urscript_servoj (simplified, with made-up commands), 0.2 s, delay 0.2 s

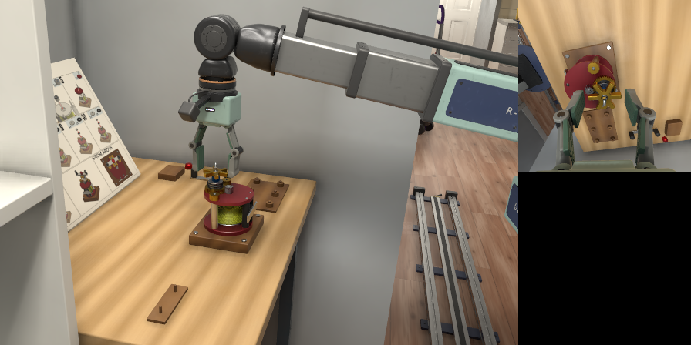R joints 2 99 104 104 1 -99 -75, 710 -16 133, 0 2 -100, 96 -28 0, 57. Torso joints 620. Base. Camera 557 847 466, 8 -93 -36, -99 -10 4
servoj([0.0299, 1.7363, 0.104, 0.104, 0.0177, -1.7338, -1.3122])
rq_move(103)
set_torso([0.620])
set_base([0.000, 0.000, 0.0000])

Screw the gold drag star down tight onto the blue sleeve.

servoj([0.0301, 1.7381, 0.105, 0.105, 0.0175, -1.7354, -1.3135])
rq_move(146)
set_base([0.000, 0.000, -0.0003])
